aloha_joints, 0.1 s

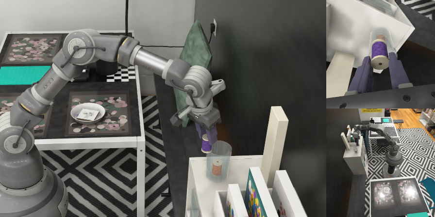R joints -9 34 -36 76 36 69 -67, 617 -89 360, 24 17 -95, -58 82 0, 31. Torso joints 90. Camera 347 -1318 1257, 9 84 -54, 100 -9 3
[-0.160, 0.588, -0.637, 1.320, 0.630, 1.212, -1.172, 0.33, 0.090]

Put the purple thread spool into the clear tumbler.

[-0.161, 0.649, -0.625, 1.232, 0.640, 1.236, -1.116, 0.28, 0.090]
